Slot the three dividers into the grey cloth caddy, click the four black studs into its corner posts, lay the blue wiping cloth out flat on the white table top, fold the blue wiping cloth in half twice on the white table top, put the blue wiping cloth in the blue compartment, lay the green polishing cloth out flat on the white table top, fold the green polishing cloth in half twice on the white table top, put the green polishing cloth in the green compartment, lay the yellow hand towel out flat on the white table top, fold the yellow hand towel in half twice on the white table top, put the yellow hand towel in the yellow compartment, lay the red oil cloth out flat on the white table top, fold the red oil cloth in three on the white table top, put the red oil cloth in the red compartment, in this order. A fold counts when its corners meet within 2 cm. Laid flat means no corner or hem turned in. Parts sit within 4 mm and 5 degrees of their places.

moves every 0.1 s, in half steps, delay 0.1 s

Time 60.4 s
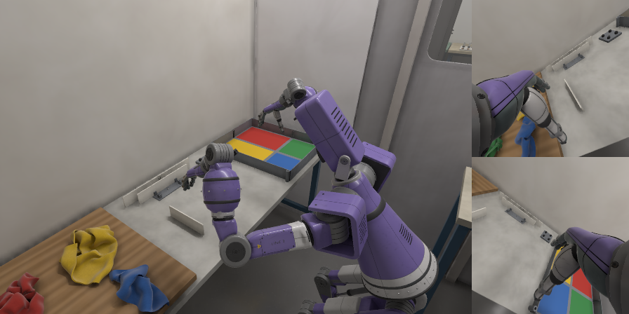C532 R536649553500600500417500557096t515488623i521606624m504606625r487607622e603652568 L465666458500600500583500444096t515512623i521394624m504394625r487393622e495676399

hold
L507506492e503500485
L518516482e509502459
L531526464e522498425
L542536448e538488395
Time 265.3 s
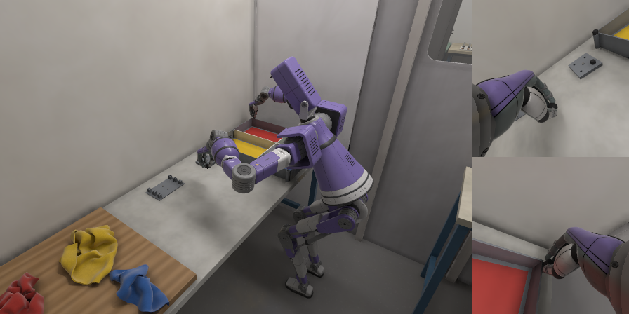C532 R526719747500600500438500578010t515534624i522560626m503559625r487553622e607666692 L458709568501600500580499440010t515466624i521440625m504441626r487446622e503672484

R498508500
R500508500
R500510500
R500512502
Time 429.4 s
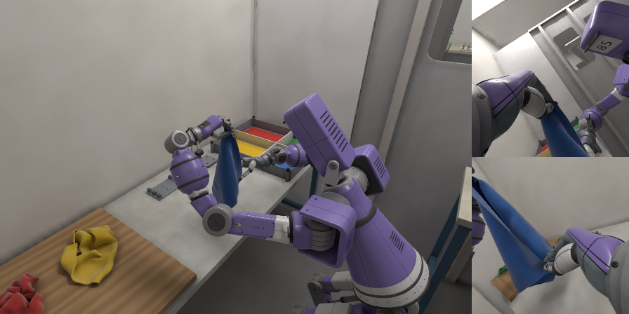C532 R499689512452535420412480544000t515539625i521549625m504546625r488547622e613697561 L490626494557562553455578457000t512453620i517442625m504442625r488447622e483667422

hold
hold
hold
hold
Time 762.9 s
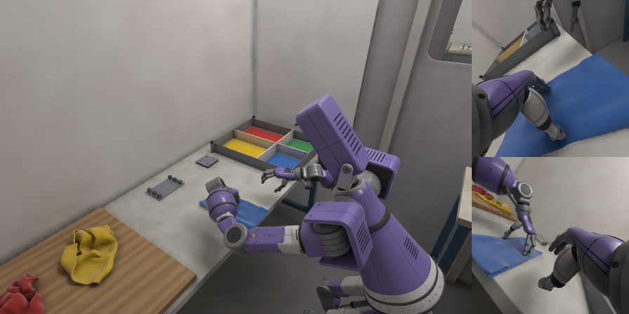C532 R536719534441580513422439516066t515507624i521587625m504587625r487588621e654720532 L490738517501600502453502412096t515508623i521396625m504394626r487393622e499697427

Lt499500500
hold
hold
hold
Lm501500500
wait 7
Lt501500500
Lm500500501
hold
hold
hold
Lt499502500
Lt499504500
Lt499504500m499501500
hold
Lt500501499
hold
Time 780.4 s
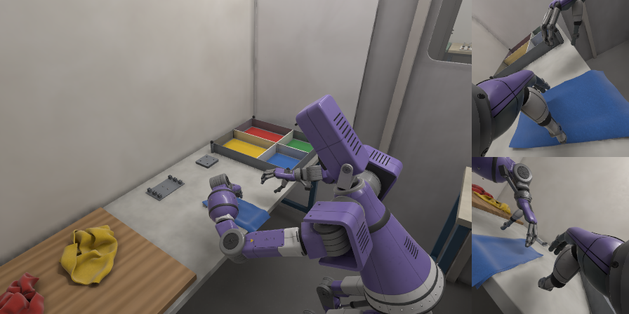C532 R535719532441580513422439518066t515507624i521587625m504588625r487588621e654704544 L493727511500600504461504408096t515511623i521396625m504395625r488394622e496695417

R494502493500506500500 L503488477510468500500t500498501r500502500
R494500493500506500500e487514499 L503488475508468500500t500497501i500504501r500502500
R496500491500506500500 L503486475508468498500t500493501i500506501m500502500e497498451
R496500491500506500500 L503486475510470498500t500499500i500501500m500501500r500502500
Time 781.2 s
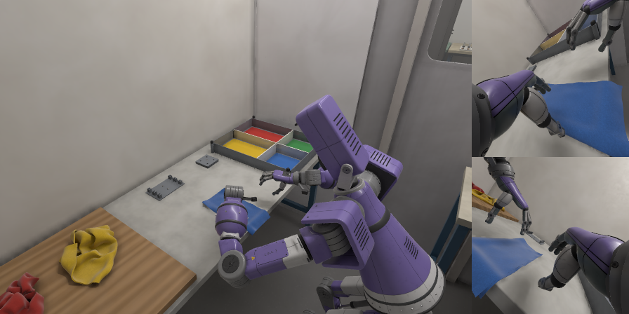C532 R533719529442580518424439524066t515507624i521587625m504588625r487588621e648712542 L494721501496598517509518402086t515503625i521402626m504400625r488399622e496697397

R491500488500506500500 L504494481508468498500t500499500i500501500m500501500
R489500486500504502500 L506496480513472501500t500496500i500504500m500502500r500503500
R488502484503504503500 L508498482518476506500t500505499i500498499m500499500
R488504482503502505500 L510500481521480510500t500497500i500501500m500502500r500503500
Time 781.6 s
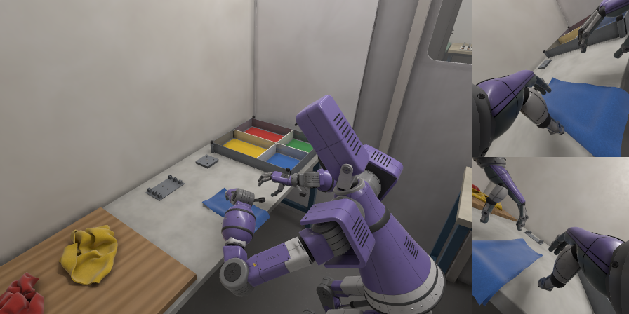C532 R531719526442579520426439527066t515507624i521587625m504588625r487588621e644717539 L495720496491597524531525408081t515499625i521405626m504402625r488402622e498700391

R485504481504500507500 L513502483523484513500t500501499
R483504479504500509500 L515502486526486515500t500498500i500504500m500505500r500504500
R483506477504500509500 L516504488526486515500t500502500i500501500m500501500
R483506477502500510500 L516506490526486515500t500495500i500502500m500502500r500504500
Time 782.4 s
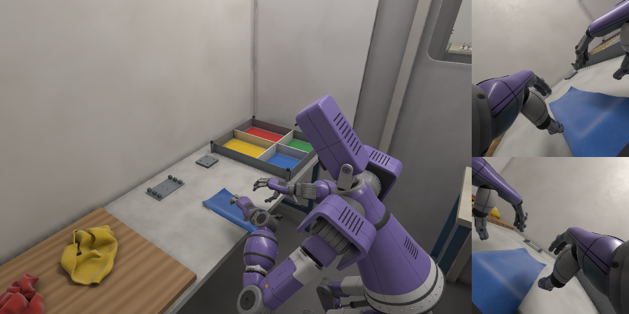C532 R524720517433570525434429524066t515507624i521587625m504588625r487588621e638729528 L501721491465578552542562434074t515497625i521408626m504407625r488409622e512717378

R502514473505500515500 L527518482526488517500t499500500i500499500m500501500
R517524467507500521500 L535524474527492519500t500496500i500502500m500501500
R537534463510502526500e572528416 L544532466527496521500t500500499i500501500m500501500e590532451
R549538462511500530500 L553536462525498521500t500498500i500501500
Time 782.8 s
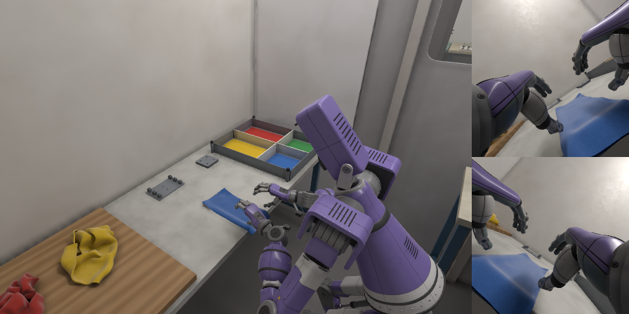C532 R524723511426561527443421521066t515507624i521587625m504588625r487588621e642734519 L506723488452562562538579452069t515495625i521410626m504411625r488412622e528727372

R548538467510500528500 L550536466522500518500t500491500i500505500m500505500
R543542472509500523500e557498436 L545538472520500516500t500499500i500499500m500501500
R532550478508500517500 L534548480515500513500t500502500i500501500
R520556487505500513500 L522554489510500510500m500498500
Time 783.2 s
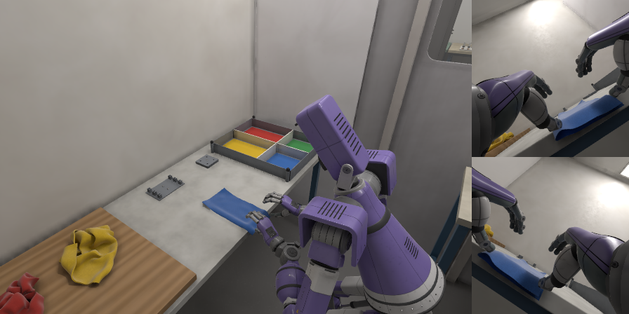C532 R534731504416543532460410515066t515507624i521587625m504588625r487588621e658737500 L516730480444543571527590467059t515489625i521414626m504415625r488412622e545730362

R503560497504500509500 L506558499
R490556508 L492556510502500502500
R477538515 L478540519
R467516520 L470518523
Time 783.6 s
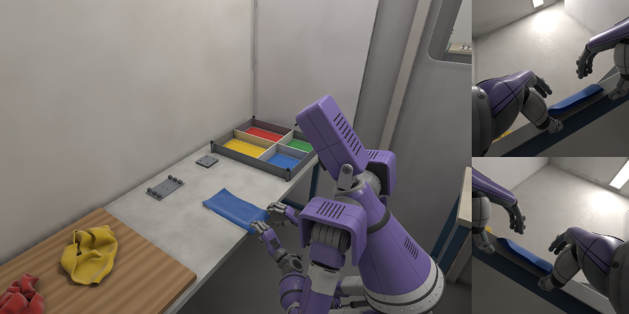C532 R535743503413536533466407512066t515507624i521587625m504588625r487588621e657736504 L518742480443536573523593472065t515493625i521413626m504413625r488412622e547732364

R471504517 L474506522
R478500511 L479500517
R489498507 L490498508
L497500503
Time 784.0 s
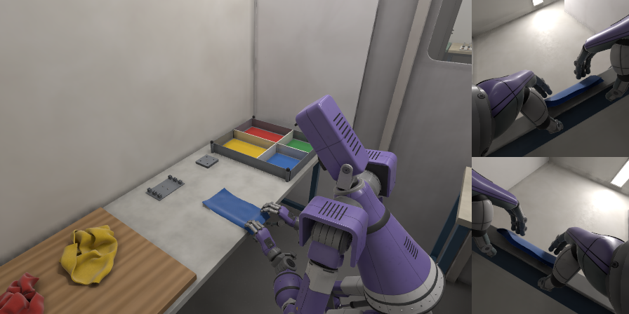C532 R529745507413536533466407512066t515507624i521587625m504588625r487588621e652738504 L513745484443536573523593472065t515494625i521413626m504413625r488412622e545734369

R500500500
hold
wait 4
R502500500
hold
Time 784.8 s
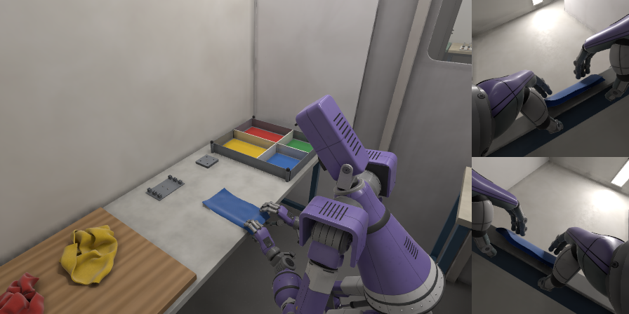C532 R529745507413536533466407512066t515507624i521587625m504588625r487588621e651738505 L513745485443537573523593471065t515494625i521413626m504413625r488412622e545734369

hold
hold
R500496498t500504500i500496500m500496500r500496500 L500496500t500496500i500503500m500504500r500504500
R502494498t500506500m500499500r500493500 L502494498t500493500i500506500m500507500r500507500
R503490497t500503500i500497500m500498500r500498500 L503492495t500489500i500511500m500512500r500511500
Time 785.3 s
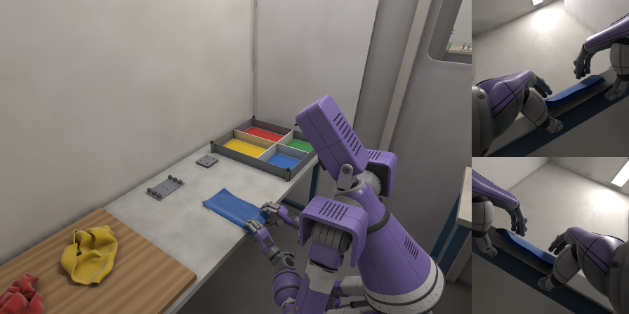C532 R529744507413536533466407512062t515508624i521585625m504586625r487586621e652738504 L513744485443537573523593471062t515492625i521415626m504415625r488414622e545734369

R505486497t500507500i500494500m500494500r500495500 L505490495t500489500i500511500m500512500r500512500
R505486497t500511500i500489500m500488500r500491500 L505488495t500490500i500512500m500512500r500512500
R506486499t500512500i500488500m500488500r500488500 L505488495t500490500i500513500m500512500r500512500
R506488499t500510500i500488500m500488500r500488500 L505488495t500490500i500514500m500512500r500512500
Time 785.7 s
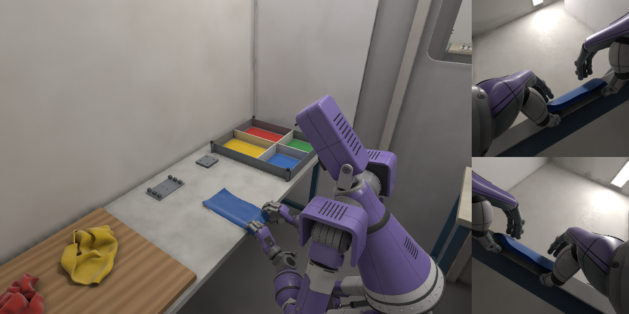C532 R530741506413536533466407512044t515518624i521576625m504577625r487577622e653738504 L514742484443537573523593471035t515479625i521428626m504429626r488429622e545734368

R504488499t500502500i500496500m500496500r500495500 L505488495t500496500i500507500m500506500r500505500
R503490497t500502500i500496500m500495500r500495500 L503488495t500495500i500507500m500506500r500506500
R503494497t500502500i500496500m500495500r500495500 L502490498t500495500i500507500m500506500r500505500
Rt500503500 Lt500494500i500507500r500506500
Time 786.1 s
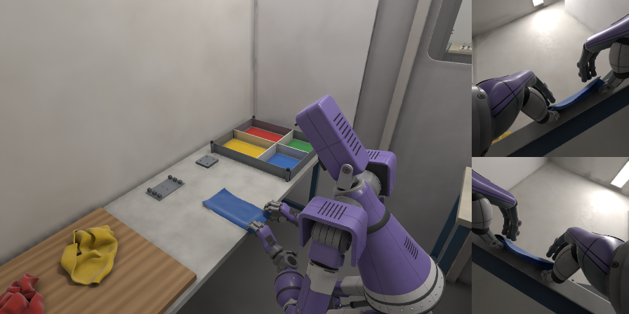C532 R531739506413536533466407512030t515523624i521568625m504569625r487568622e654737503 L515739483443537573523593471017t515472625i521440626m504439626r488438622e546733366

R500498500t500504500i500496500m500495500r500495500 Lt500494499i500508499m500506499r500506500
Rt500504500i500496500m500495500r500495500 Lt500494500i500508499m500506500r500506500
Rt500504500i500496500m500495500r500495500 Lt500494500i500507499m500505500r500506500
Rt500504500i500495500m500495500r500495500 Li500505499m500505500r500506500
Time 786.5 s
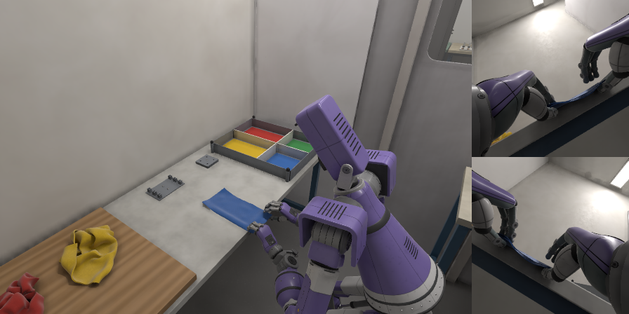C532 R531739506413536533466407512020t515528624i521562625m504562625r487562622e655737503 L515739483443537573523593471002t515465625i521449626m504447626r488446622e546733366

Rt500504500i500495500m500495500r500495500 L498498500t500493499m500506499r500506500
R500496500t500504500i500495500m500495500r500495500 Lt500494498m500502499
Rt500504500i500495500m500495500r500495500 L500498498t501487496i499507497m500504497
R500498500t500504500i500495500m500495500r500495500 Lt501482494i499511496m500505497
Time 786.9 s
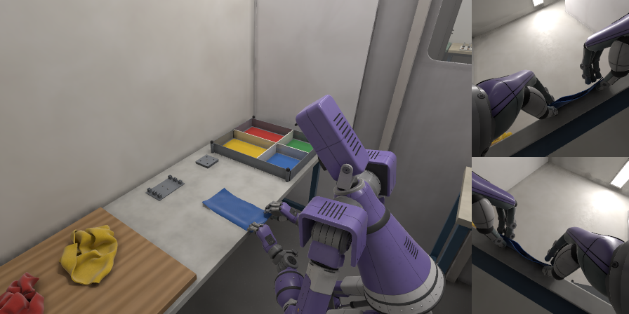C532 R531738506413536533466407512009t515532624i521557625m504556625r487555622e655737503 L514739483443537573523593471001t515465625i521449626m504449626r488452622e546733366

Rt500504500i500495500m500495500r500495500 Lt502479493i499513495m501507497
Rt500504500i500495500m500495500r500495500
Rt500505500i500494499m500495500r500495500
Rt500506500m500495500
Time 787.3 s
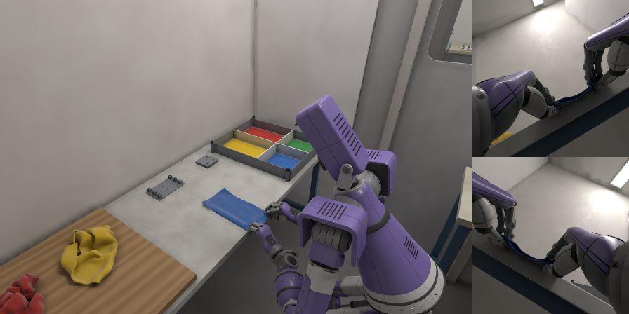C532 R531738506413536533466407512002t515535625i521552626m504551626r487549622e655737503 L514739482443537573523593471000t516464625i523451625m504448627r488453622e546733366

Rt500505499i500497499m501498499
Rt500511497i499493498m501495498 Lm500507496
Rt501518494i498489496m501493496
Rt501522493i498487495m501492496
R500498500 L498498500
R497492503497500497500 L495490503498500498500
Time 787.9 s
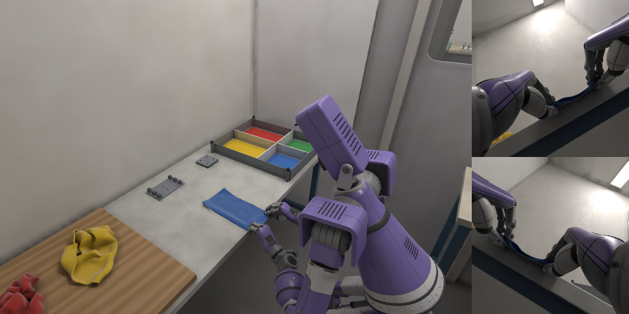C532 R531738506413536533466407512001t515535626i521551626m504550627r487547622e655737503 L514739482443537573523593471000t516464625i523451625m504448626r488453622e546733366

R493484506496500493500m500492496 L491482506493500495500
R490474508495500489500 L489474513490500492500
R484466512495500487500 L481466517490500490500e488500511
R481460517494498483500e480504511 L476462520485502489500
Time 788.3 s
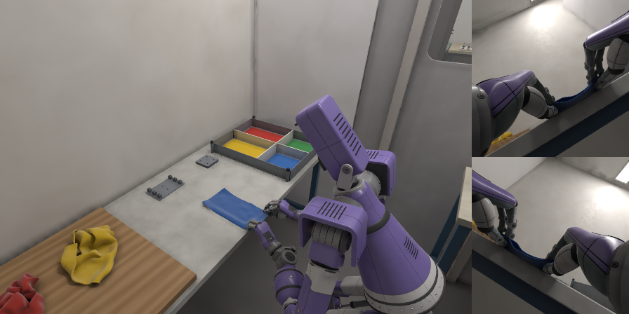C532 R530735507415541532461409515000t515535626i521551626m504550627r487547622e655738500 L512735484444542571526591467000t516464625i523451625m504448626r488453622e546733366

R478458521494498481500 L470464521483504487500
R471456525491496477500 L469458527480506486500
R461454527490496472500 L466450532478506482500
R457458528489494470500 L465450535475506481500
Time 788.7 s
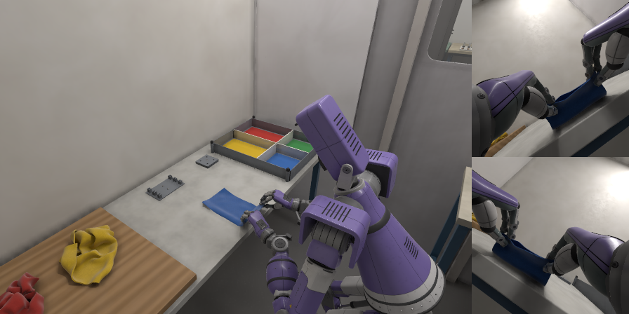C532 R525726511421554528449416519000t515535626i521551626m504550627r487547622e647737510 L507727489450555567533584456000t516464625i523451625m504448626r488453622e535731371

R459460530489494470500t502521492 L462452533473508481500
R462460531491494469500 L463456529473508481500
R464460531491494469500 L465458526474506483500t501480493
R463460529491494469500 L465462528474506483500
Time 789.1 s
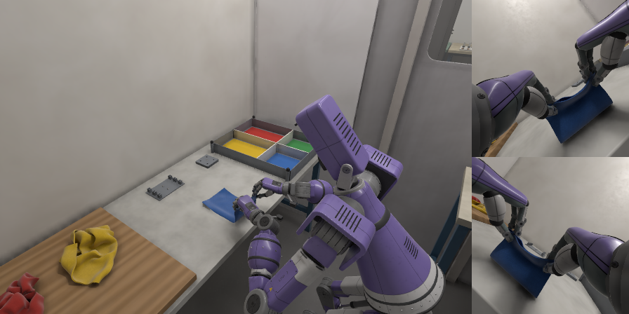C532 R516718517435573521431431522000t515535626i520551626m504550627r487547622e629728531 L499717496461573557541569440000t516464625i523451625m504448626r488453622e515721382

R461462527489494470500 L462464533474508483500e438436555
R459464528489494470500 L462468533474508483500
R461472529492494471500 L464474531474508483500
R460486531492494471500e439446522 L462486533474508483500
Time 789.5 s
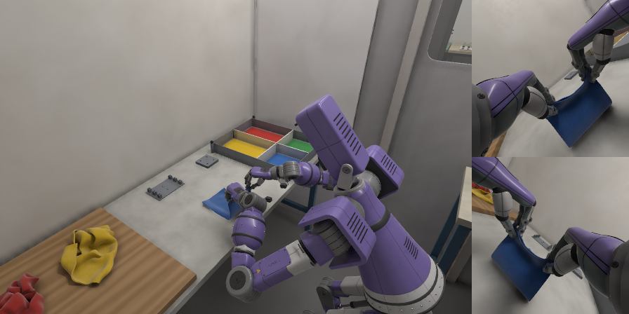C532 R508710524453587513416451523000t515535626i520550626m504549626r487547622e612716541 L491710502473587542544550425000t516464625i523451625m504448626r488453622e501708394

R457502536492496471500 L457502538474506483500
R455518539493496471500 L455520539474506485500
R455534537494496473500 L455534537474506485500
R458540534494498475500 L456542532477504487500
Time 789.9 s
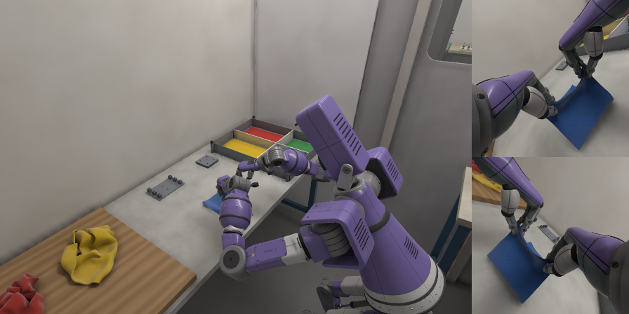C532 R500711531473596506406472521000t515535626i520550626m504549626r487547622e599706544 L482711509487596524545528415000t516464625i523451625m504448626r488453622e496699407

R462542533495498479500 L460544531481502490500
R464544533496500480500 L462544531482500494500
R462548533496500480500 L459544530482500494500
R467540528497500484500 L466540524486500493500
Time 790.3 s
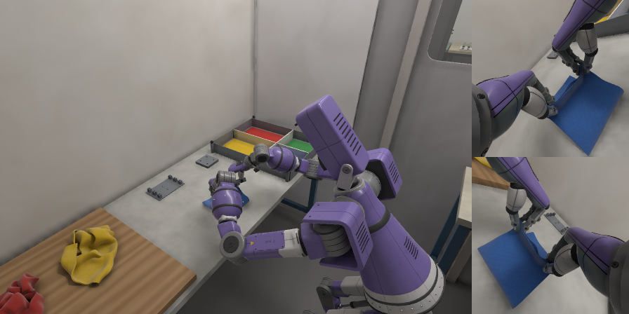C532 R492720537491600501403490521000t515534626i520550626m504549626r487547622e589702541 L474720516496600509544510411000t516464625i523451625m504449626r488453622e497696419

R474534520499500488500 L473532518488498494500
R487522513 L482518510
R495510507
L498506498
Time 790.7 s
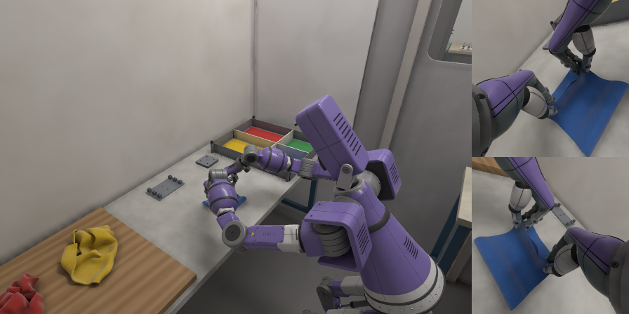C532 R486726542500600499402500520000t515534626i520550626m504549626r487547622e582699538 L469726520501600500544500410000t516464625i523451625m504449626r488453622e498694428

R500504502
L497504497498500500500
hold
hold
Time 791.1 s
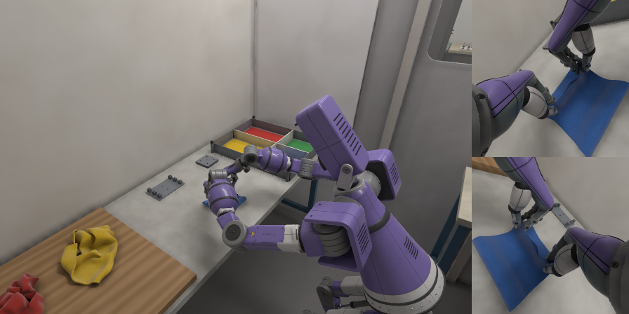C532 R486726542500600500402500520000t515534626i520550626m504549626r487547622e582699538 L469726520500600500544500410000t516464625i523450625m504449626r488453622e498694428

hold
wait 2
R495508507 L492508502
R489512513 L485512507
R482518518 L476518513
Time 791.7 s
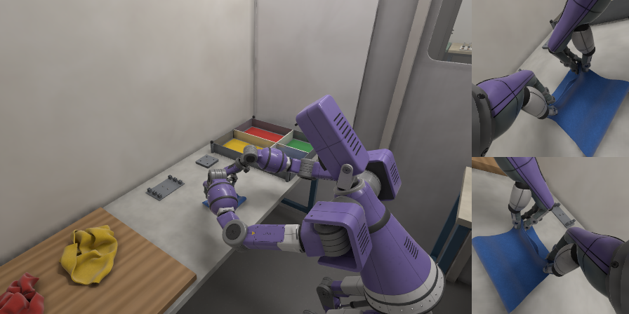C532 R485727542499600500402500520000t515535626i520550626m504549626r487547622e581699538 L468727521500600500544500410000t516464625i523451625m504449626r488453622e498694429

R478522519 L473522518
R478524519 L473522516
R481522517 L478520511
R485522514 L482520510
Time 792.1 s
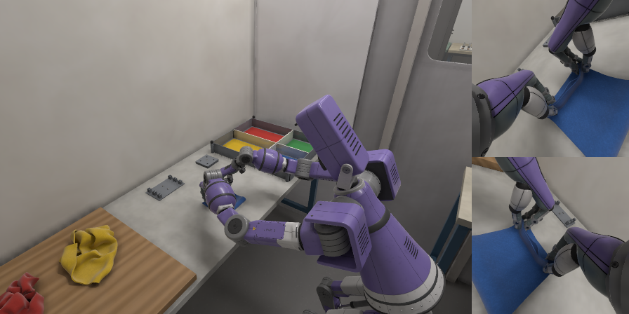C532 R480730546500600499402500520000t515535626i520550626m504549626r487547622e577697535 L463730524501600499544499410000t516464625i523451625m504449626r488453622e500692434

R489520513 L486520509
R492518512 L489518507
R494514510 L493514504
L494508499
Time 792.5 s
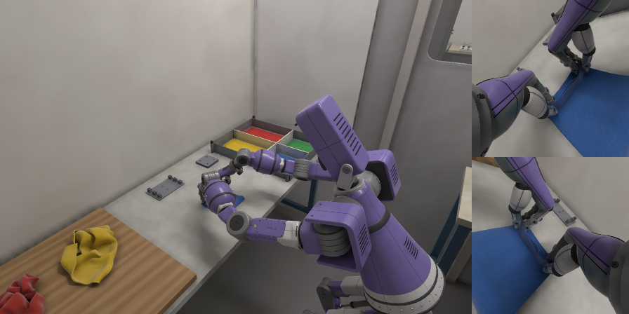C532 R478734548500600499402500520000t515535626i520550626m504549626r487547622e575696533 L460734527500600500544499410000t516464625i523451625m504449626r488453622e502692438

hold
hold
R497504505 L498504502i497511496
R493504506t501518494i500491496m500496497r500502500 L495504505t500484495i497507497m500504498r500498500
R489502505t500507497i500502499m500505499r500508500 L494504510t500495498i498497500m500497499r500492500
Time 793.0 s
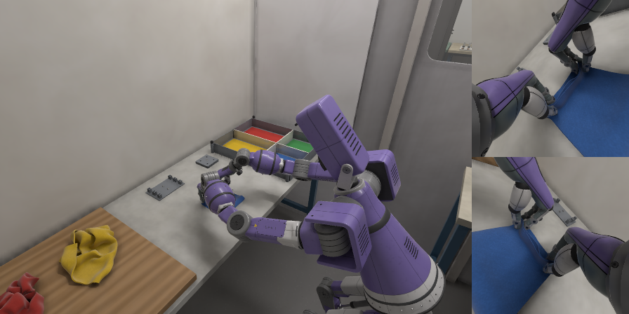C532 R477734548499600500402500520000t515535626i520550626m504549626r487547622e574696533 L460734527500600500544500410000t516464625i523451625m504449626r488453622e502692439

R484502503t500506499i500503500r500507500 L495502513t500496499i499495500m500498499r500493500
R482500504t499500499i500509499m501510499r500508500 L497500515t500502499i499493499m500493499r500492500
R485496505t500501499i500505499m500505499r500504500 L497496515t500497499i500492500m500498500r500497500
R489484505500500500500t500494499i500509499m500508500r500508500 L496484511t500503499i500485499m500493499r500493500
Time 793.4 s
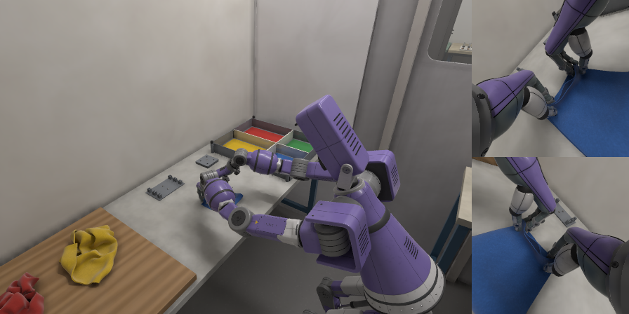C532 R474734549500600500402500520003t515537625i521555626m504555625r487554622e570694530 L459734529500600499544499410003t515464625i521448626m504445625r488445622e504690442

R495472503t500490500i500510500m500510500r500509500 L499468506t500509500m500491500r500491499
R498462500t500485500i500514500m500514500r500514500 L502460502t500515500i500486500m500486500r500487500
R500460498t500487500i500511500m500512500 L502460498t500514500i500490500m500487500r500490500
R501468496i500507500r500510500 L502468498r500490500
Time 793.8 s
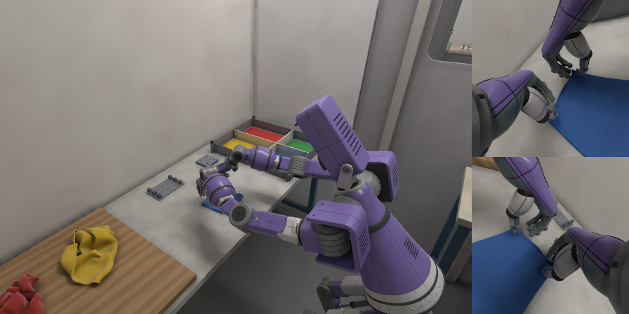C532 R473729550500600500402500520025t515528624i521567625m504567625r487565622e568690530 L459729531500600500544500410023t515472624i521432625m504434625r488435621e504687444

R501476496 L501478496m500496500
R502488498
hold
L500500500
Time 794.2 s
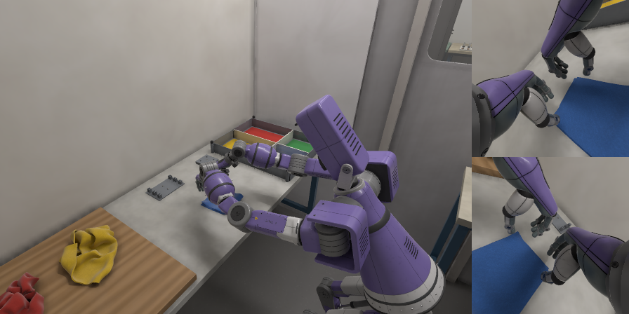C532 R473723549500600500402500520040t515520624i521574625m504575625r487575622e568688530 L459724530500600500544500410039t515480624i521426625m504426625r488426621e503685443

hold
R502500502t500499500i500501500r500501500 Lt500503500i500497500m500497500r500497500
R518496506500502502500 L504500499502502500500t500505500i500495500m500495500r500495500
R537490510501504506500t500497500i500503500m500502500r500502500 L512500497502504502500t500503500i500498500m500498500r500497500
R561482515502506510500e571534552 L518502496500506502500t500507500i500494500m500494500r500494500e492506481
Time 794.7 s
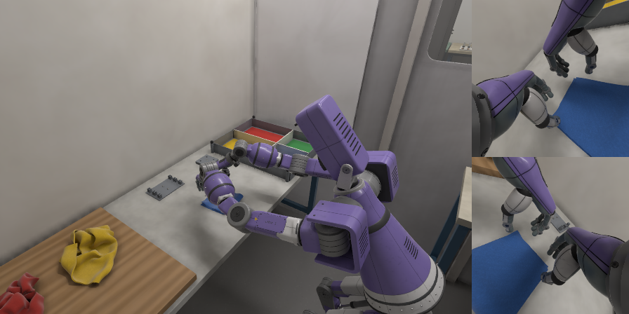C532 R475723550499600500402499522041t515519624i521575625m504575625r487576622e570689532 L459724530500600500544500410046t515484624i521422625m504422625r488422621e502686443

R576474518503508512500t500497500i500503500m500503500r500503500 L524502497500508500500t500502500i500498500m500498500r500498500
R584472518503508512500 L531506499502510500500t500507500i500493500m500493500r500493500
R583472514503508512500t500497500i500503500m500503500r500503500 L536514504502510500500t500502500i500498500m500498500r500498500
R581478504503508514500m500503500 L535518509500512500500t500507500i500493500m500493500r500493500
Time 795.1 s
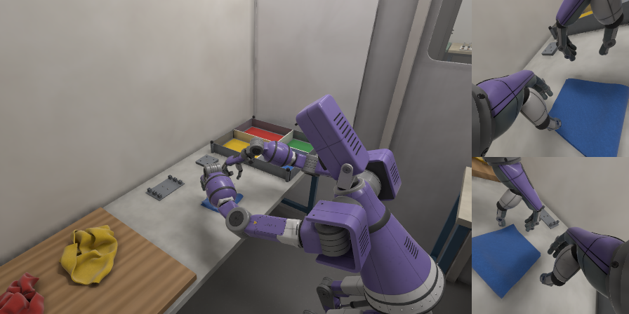C532 R492717554489599504404489527047t515516624i521578625m504578625r487579622e588697543 L465725530499600501538501407057t515489624i521417625m504417625r488417621e501688439

R578488491506508517500t500497500r500502500 L533518509500514500500t500502500i500498500m500499500r500499500
R572498474507508523500i500502500m500502500r500503500 L535520511500514500500t500507500i500494500m500494500r500494500
R563504461510508525500t500497500i500502500m500502500 L531520510500512500500t500502500i500498500m500498500r500498500
R562510457510508525500i500503500m500503500r500503500 L522520507500508498500t500507500i500493500m500493500r500493500
